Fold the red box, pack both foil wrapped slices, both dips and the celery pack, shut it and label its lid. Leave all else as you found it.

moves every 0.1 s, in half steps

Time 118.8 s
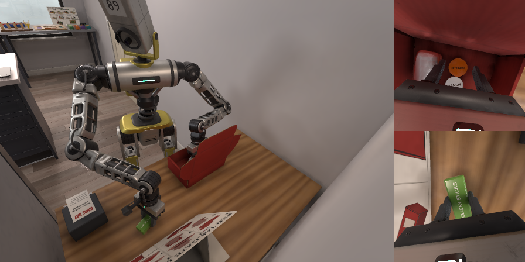C538 R469679338494599488414501551039e406621370 L520673411518596478422500437064e549632482

R502452577499466496500e456500494 L499396508503500504500
R504462589501460494500e461502497 L522420520512502518500
R509462592501458496500e476502500 L546446538518502531500e558424536
R517462592500456498500e494502501 L557468553519500537500e561400568
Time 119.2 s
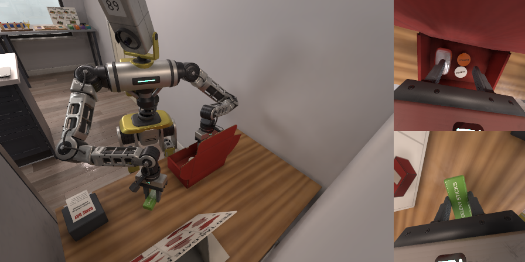C538 R470670357502599487403505523039e398622370 L527657417502599487422493437064e557623483

R523466589500456498500e508500501 L556484561516500534500
R526472575502462498500 L545496557511500524500
R525478558500470500500 L535504546505498517500
R524480553500474500500 L530510543505498513500
